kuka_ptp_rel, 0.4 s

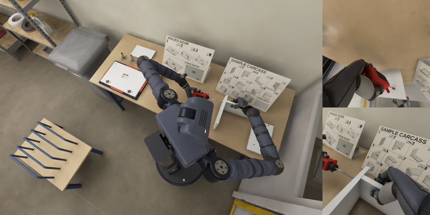R joints 69 28 -87 94 75 -37 29, 510 63 113, -23 36 -91, 73 68 8, 9, tips 17 33 124, 22 58 126, 2 56 125, -12 53 122, -28 53 110. L joints 69 90 -115 117 -23 29 -83, 368 262 98, 60 -80 -1, 35 25 90, 35, tips 18 -22 124, 19 -73 125, 4 -72 125, -12 -61 120, -27 -67 109. Torso joints 721. Base. Camera -95 -177 1282, 11 40 -91, 86 -50 -11

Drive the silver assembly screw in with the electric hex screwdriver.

R: PTP_REL {A1 -0.02, A2 0.04, A3 0.01, A4 -0.07, A5 0.17, A6 0.04, A7 -0.19}
R: GRIP(0.0)
L: PTP_REL {A1 0.03, A2 -0.76, A3 0.19, A4 -0.09, A5 0.04, A6 -0.29, A7 0.16}
L: GRIP(19.7)
L: SET_ring({ring_x 0.0, ring_y -1.7, ring_z 0.0})
